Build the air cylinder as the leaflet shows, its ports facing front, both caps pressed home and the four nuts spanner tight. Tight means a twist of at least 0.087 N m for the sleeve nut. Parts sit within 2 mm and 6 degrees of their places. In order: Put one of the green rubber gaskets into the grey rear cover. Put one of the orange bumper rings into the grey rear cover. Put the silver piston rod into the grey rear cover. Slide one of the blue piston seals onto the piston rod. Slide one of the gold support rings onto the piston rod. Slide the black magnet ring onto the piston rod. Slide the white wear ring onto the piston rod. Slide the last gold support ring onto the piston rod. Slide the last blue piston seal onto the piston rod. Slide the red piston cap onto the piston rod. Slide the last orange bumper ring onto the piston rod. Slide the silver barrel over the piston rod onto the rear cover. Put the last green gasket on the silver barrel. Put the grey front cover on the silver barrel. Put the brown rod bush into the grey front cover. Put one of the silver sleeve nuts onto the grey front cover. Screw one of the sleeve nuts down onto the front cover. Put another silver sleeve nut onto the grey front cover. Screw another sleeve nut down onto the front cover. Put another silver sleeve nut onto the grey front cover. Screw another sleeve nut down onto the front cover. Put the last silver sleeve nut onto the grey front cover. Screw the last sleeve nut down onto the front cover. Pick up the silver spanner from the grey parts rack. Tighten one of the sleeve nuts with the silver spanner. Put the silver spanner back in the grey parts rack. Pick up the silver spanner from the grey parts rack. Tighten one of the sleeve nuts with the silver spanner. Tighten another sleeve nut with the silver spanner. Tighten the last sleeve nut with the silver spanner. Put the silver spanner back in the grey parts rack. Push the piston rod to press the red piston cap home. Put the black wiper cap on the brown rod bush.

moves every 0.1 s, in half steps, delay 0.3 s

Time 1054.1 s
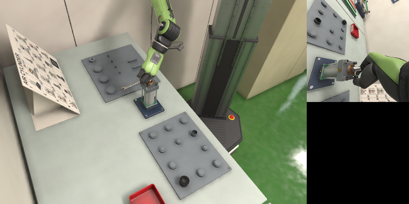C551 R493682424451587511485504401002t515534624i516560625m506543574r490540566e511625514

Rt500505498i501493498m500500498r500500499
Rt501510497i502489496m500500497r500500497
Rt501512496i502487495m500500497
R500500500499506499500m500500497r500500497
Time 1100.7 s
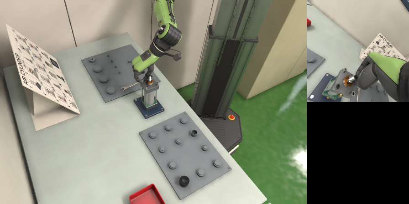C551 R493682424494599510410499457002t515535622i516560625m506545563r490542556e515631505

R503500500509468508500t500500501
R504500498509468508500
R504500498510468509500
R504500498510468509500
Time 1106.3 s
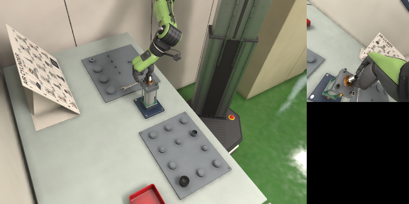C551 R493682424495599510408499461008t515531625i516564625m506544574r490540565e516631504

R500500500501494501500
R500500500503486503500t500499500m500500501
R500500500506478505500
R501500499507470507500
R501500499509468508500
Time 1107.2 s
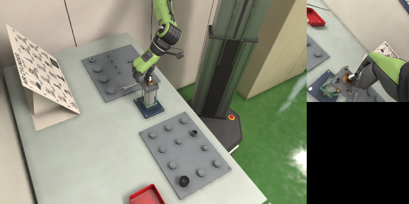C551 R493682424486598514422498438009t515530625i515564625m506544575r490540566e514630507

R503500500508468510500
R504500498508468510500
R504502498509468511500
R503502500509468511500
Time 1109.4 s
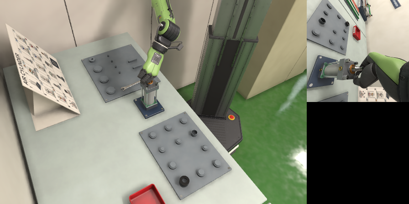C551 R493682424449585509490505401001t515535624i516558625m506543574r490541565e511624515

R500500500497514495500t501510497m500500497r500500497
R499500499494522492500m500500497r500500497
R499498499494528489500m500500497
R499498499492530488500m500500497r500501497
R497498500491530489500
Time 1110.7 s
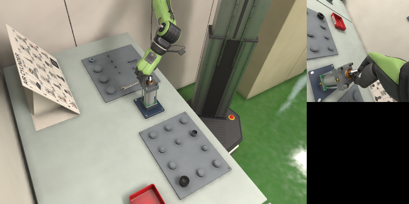C551 R493683424472595516445499416000t515537623i516557625m506544563r490542556e513628510

R499500501491532492500
R497498503491534492500
R497500503491534492500
R499500501491532492500
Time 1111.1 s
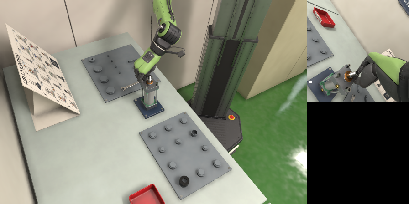C551 R493683424483597515427498431000t515537623i516557625m506545562r490543556e514629508

R499500501491528495500
R499500501493522496500t502508498i501491497
R499500501497514497500t501503499i501496499
Rt500499500i500501500
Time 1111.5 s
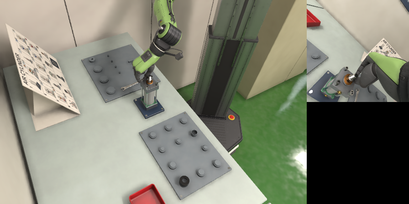C551 R493683424492599511412498453000t515537623i516558625m506545562r490543556e515631505

Rt500498500i500502500
Rt500497500i500503500
Rt500496500i499502500m500499502r500499502
Ri499502500m500499505r500498505
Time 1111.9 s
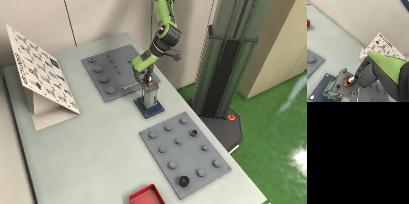C551 R493683424495599509408499461000t515536624i516558625m506545562r490543556e516631504

Rt500497500i499502500m500498507r500498506
Rm500499507r500499506
Rm499500506r500499504
Rt500499501r500500503
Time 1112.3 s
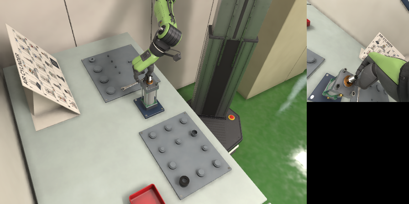C551 R493683424495599509408499461005t515532624i516562625m507544566r490541559e516631504

Rt500499501m499501502r500500502
Ri499500500m500501501
R500500500m500500501
hold
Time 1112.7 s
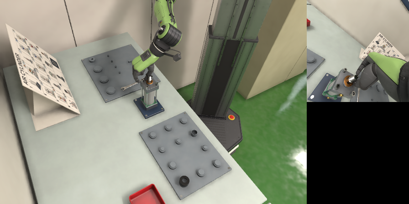C551 R493683424495599509408499461008t515531624i516564625m506543573r490540565e516631504

hold
R500500500501492501500
R500498500504484504500
R500498500507474507500
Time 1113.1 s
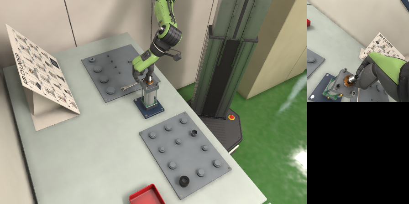C551 R493682424495599509408499461008t514530624i515564625m507543574r490540566e516631504

R501500499507470507500
R501500499509468508500
R503500497509468508500
R504500498509466508500
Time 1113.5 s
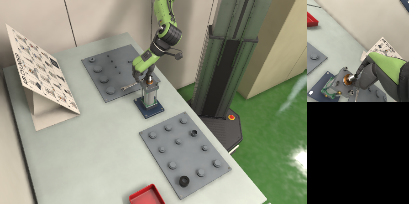C551 R493682424490599513416498446008t515530625i515564625m506543574r490540566e515630506

R504500498509466508500
R503500500510468509500
R503500500509468511500
R503500500508468510500
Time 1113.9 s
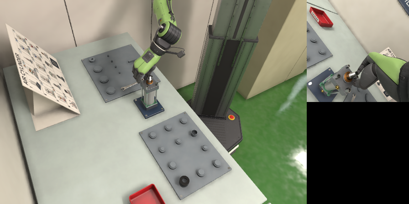C551 R493682424480597516431498427008t515530625i515564625m506543574r490540566e514629509

R504502501508468510500
R504502501509468511500
R503500500509468511500
R504500498509470511500
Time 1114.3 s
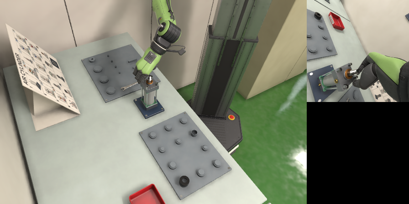C551 R493682424470594516450499413008t515530625i515564625m506543574r490540566e513627511

R504502501509470511500
R504502501508468512500
R504500501508470512500t500502500i500498500
R504502501506476511500t501505499i501496499
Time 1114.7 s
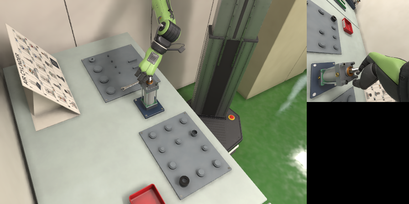C551 R493682424458590514471502404008t515530625i515564625m506543574r490540566e512626513

R503502500505482507500t500501500i500498500
R500502500503490505500t500504499i500497499
Rt500499500i500501500
R500500500500500500500
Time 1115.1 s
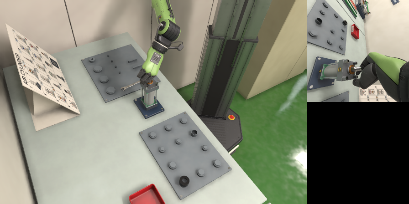C551 R493682424450586510489505401004t515533624i516561625m506543574r490540566e511625515

Rt500502501i500499501
R501500501
Rt500504500i500497500
Rt500504499i500497499
Rt500508497i501493498m500500499r500500499
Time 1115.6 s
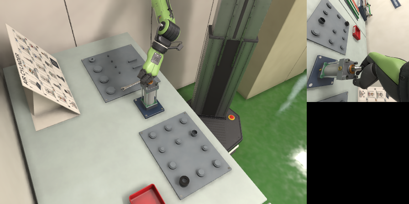C551 R493682424449585510490505401003t515534625i516561625m506543574r490540566e511624515

R500500500497506497500t501512496i502489497m500500497r500500497
R500500497495514493500t501513496i502488496
R499500499495524490500m500500497r500500497
R499498499494528489500m500500497r500500497
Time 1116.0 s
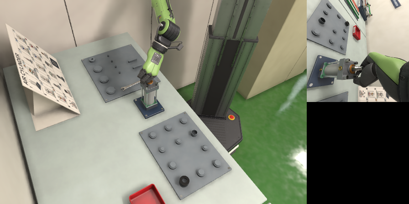C551 R493682424450586510489505401000t515537624i516558625m506543573r490541564e511624515

R499498499492530488500t502512496m500500497
R499498499491532489500m500500497r500500497
R497498500491532489500
R497500500491532489500t503511497i502490497m500500497r500501497
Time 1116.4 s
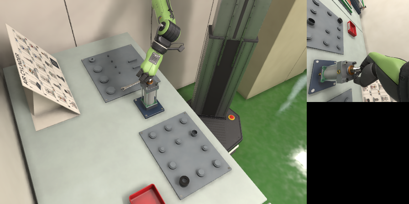C551 R493682424459590514471502404000t514537624i516558625m506544569r490541560e512626513

R497500500491532489500m500500497
R497498500491532489500t502510497m500500497
R497500500491532489500t502509497i501491497m500501498r500501499
R497500500492532490500t502507497i501492497
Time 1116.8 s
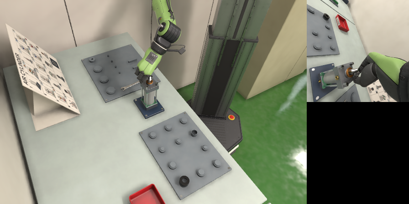C551 R493682424470594516449499414000t515538624i516558625m506544565r490541557e513627511

R497500500491532492500t502506498i500494498r500501499
R497498500491532492500t501504499i501495499r500501500
R499498501491532492500t501508498i501492498
R499500501491534492500t501509497i501491497
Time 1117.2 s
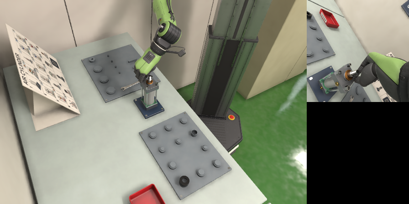C551 R493683424481597516430498428000t515540623i516555624m506545563r490542556e514629509

R497500500491534492500t501507498i501493497
R499498501490532493500t501504499i501495498
R499498501491526495500t501503499i500498499m500500501r500499501
R499500501496520496500t501502500i500499500
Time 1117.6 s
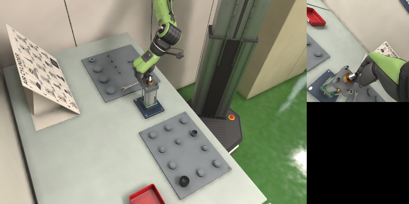C551 R493683424490599513415498447000t514541623i516555625m506545563r490543556e515630506

R500500500499512499500t500501500i500499500r500500501
Rt500499500i500500499m500500499r500501499
R500500500t500496500i500502500m500500499r500501500
Rt500494500i499504500m500500501
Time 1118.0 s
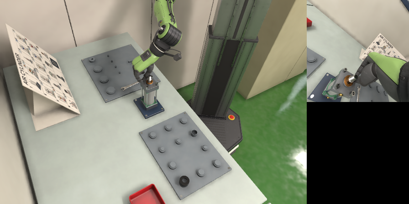C551 R493682424495599509408499461000t514540624i516556625m506545564r490542557e516631504

Rt501493500i499507500m500499505r500498504
Rt501494500i499505500m500500506r500499505
Rm500500506r500499505
Rm500500505r500499505
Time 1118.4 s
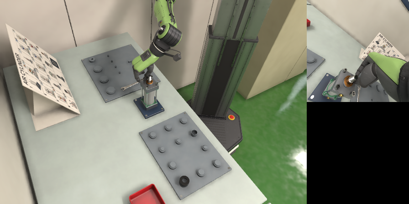C551 R493683424495599509408499461003t514534624i516560625m507544565r490543558e516631504

Rm499499504
Rm499500503r500499503
Rt500499500
Ri500501500m500500501
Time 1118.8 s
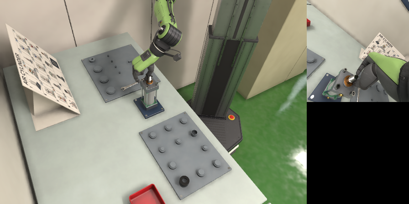C551 R493683424495599510408499461007t515531624i515563625m506544573r490541565e516631504

hold
hold
R500498500501492501500
R500498500504484504500
R501498499506476505500
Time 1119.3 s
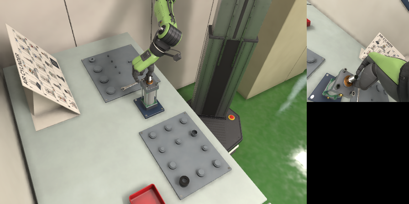C551 R493683424495599510408499461009t515530624i516564625m506544574r490540566e516631504

R503500497507470507500
R503500500509466508500
R503500500509466508500
R504500498509468508500
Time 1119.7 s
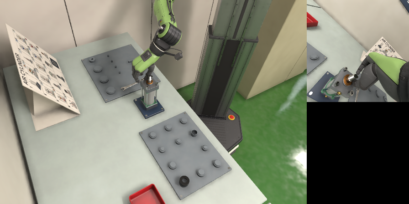C551 R493682424491599512414498449009t515530624i515564625m506543574r490540566e515630505

R504500498509468508500
R504502498510468509500
R503502500510468509500
R503500500509468511500
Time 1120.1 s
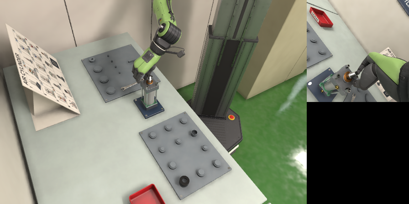C551 R493682424480597516431498428009t515530624i515564625m506543574r490540566e514629509

R503500500509468511500
R506502500509468511500
R506502500508468510500
R504500501508470512500
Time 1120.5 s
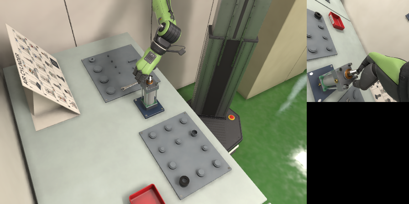C551 R493682424469594517450499413009t515530624i515564625m506543574r490540566e513627511

R504502501508470512500
R503502500508470512500
R503502500508470512500t500502500i500498500
R504502501506474511500t501503500
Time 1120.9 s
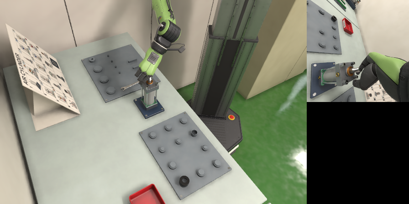C551 R493682424458590514471502404009t515530624i515564625m506543574r490540566e512626513

R504502501505482507500t500502500
R501502501502490504500t500502500i500498500
Rt501507498i501493498m500500498r500500498
R500500500501500501500t500501500i500499500m500500499r500500499
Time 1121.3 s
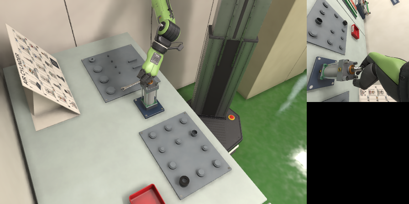C551 R493682424450586510488504401006t515532624i515563625m506543574r490540566e512625515

Rt500504499i500496499m500500499r500500499
Rt501508498i501493498m500500497r500500497
R500500500499502499500t501510497i502491497
R500500500497508497500t501510497i501492497m500500497r500500497
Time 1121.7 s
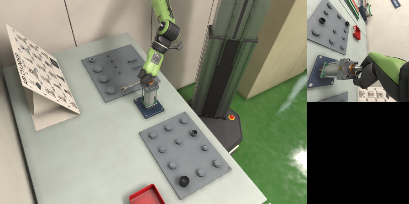C551 R493682424449585510490505401002t515534624i516559624m506543573r490540565e511624515

R500500500497514495500t501510497m500500497r500500497
R500498500495522490500m500500497
R499498499492528488500i501492497m500500497r500501497
R499498499491530486500m500500497r500501497
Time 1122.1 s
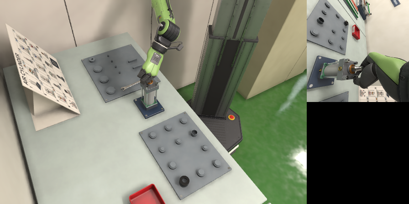C551 R493683424451587511485504401000t515536623i516557624m506544569r490540561e512625515

R499498499491532489500
R497498500491532489500m500500497r500501498
R497498500491532489500
R497498500491532489500
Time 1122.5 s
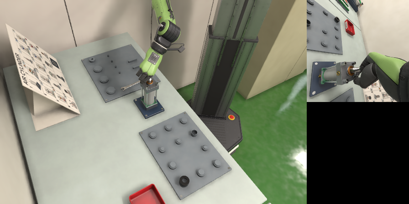C551 R493683424462591515465501406000t515537623i516558624m506544565r490541557e512626513

R497498500492532490500m500501499r500501499
R497498500492532490500
R497500500491532492500
R497500500490532491500
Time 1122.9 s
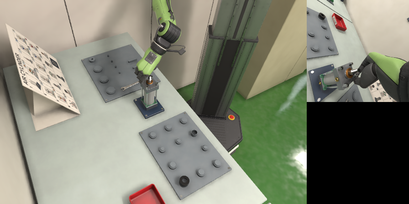C551 R493682424473595517444499417000t515537623i516558624m506544563r490543556e513628510

R497498500491532492500
R497498500491532492500
R499498501491534492500t502507498
R499498501490534493500i501493498
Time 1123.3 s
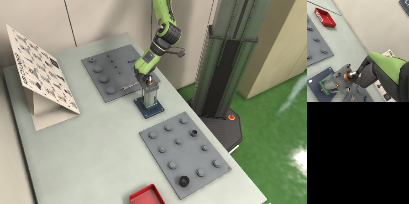C551 R493683424483597515426498432000t515538623i516556624m506545563r490543555e514629508

R499498501490532493500
R499498501493526496500
R499500501496520496500t501506498i501494498
R500500500497512497500t500502499i500498499
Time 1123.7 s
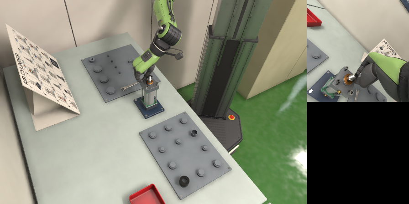C551 R493683424491599512414498450000t515538623i516556624m506545563r490543555e515630506

Rt500499500i500501500
Rt500498500i500502500
Rt500498500i500502500
hold
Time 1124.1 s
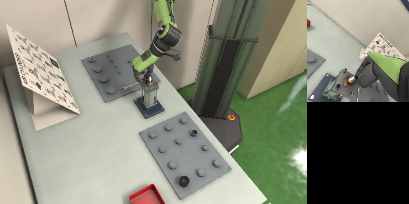C551 R493683424495599509408499461000t515537623i516558624m506545563r490543555e516631504

hold
Rt500496501i499502501m500499505r500498504
Rt500495501i499503501m500498507r500499505
Ri499503501m500498507r500500506
Rm500500506r500499506
Ri500501500
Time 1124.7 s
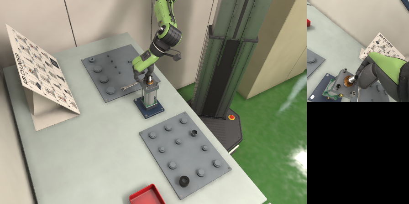C551 R493683424495599509408499461004t515533624i516561625m507543567r490542559e516631504

Rt500499500m499501503r500499503
hold
R500498500501494501500
R500498500504486504500
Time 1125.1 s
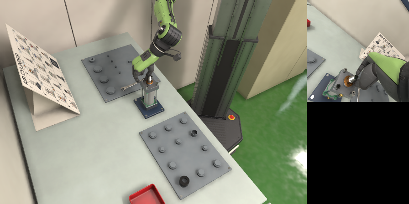C551 R493683424495599509408499461007t515531624i516563625m507543573r490541564e516631504

R500498500506476505500i499500500
R501500499507470507500
R504500498509468508500
R504500498509468508500
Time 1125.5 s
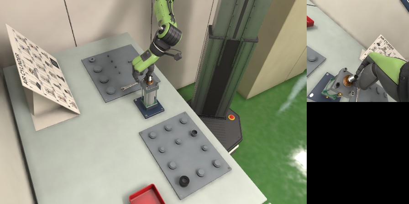C551 R493682424492599511412498452008t515531624i515563625m506543574r490541565e515630506

R504500498509468508500
R504500498510468509500r500500501
R503500500510468509500
R503500500509468511500
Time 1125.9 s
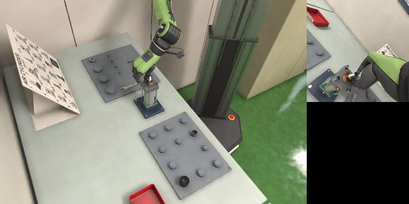C551 R493682424483597515426498433008t515531624i515564625m506543574r490541565e514629508

R503502500508468510500
R506502500508468510500
R504502501509468511500
R504500501509468511500
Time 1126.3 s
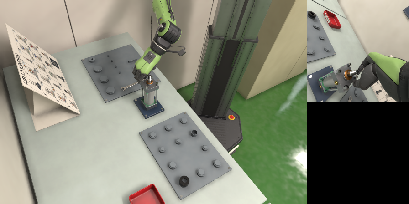C551 R493682424473595516444498417008t515531624i515564625m506543574r490541566e513628510

R503500500509468511500
R503500500508468512500
R503502500508470512500
R504502501508470512500t500501500i500498500
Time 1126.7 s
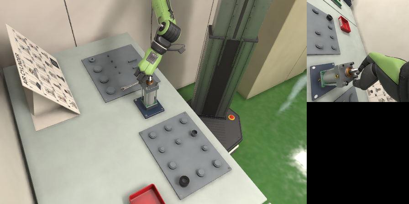C551 R493682424462591515465501406008t515531624i515564625m506543574r490541566e512626513

R504502501508474510500t500502500
R504502501506480508500t500500501i500499500
R503502500503488505500t500502500i500497500
Rt500501500i500499500
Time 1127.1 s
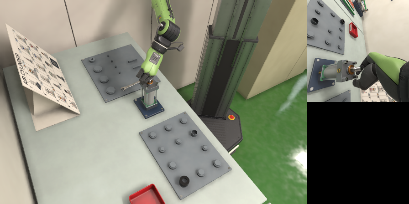C551 R493682424451587511485504401006t515531624i515562625m506543574r490541566e511625515

hold
Rt500502500i500498500
Rt500504500i500496500
Rt500501500i500499500
Rt501505499i501495499r500500499
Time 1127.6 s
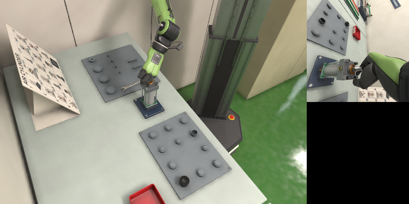C551 R493682424449585509490505401004t515533624i516560625m506543574r490541566e511624515

Rt501509497i502491497m500500497r500500497
Rt501512496i502488496
Rm500500497r500500497
R500500500499506499500t501511497m500500497r500500497
R500500500497514495500i502489496m500500497r500500497
R500498500494522492500m500500497r500500497
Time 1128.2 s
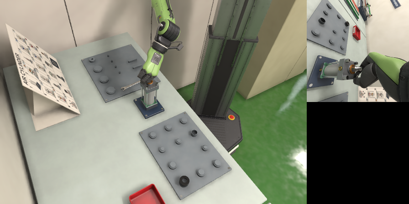C551 R493682424449585509490505401000t515536624i516557625m506544571r490541563e511624515

R499498499494526489500m500500497r500500497
R497500500492530488500
R497500500492532488500t502511496m500500497r500501498
R497498500491532489500
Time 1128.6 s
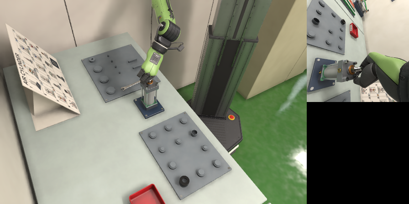C551 R493682424455589513477503403000t515537624i517557625m506544567r490541559e512626514

R497498500491532489500
R497498500491532489500m500501498r500501499
R497500500491532489500
R497500500491532489500
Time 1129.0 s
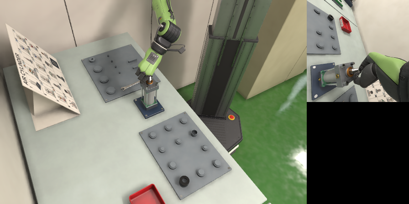C551 R493682424467593516455499411000t515537624i517557625m506544564r490542557e513627512

R499498501492532490500
R499498501491532492500
R499500501491532492500
R499500501491532492500
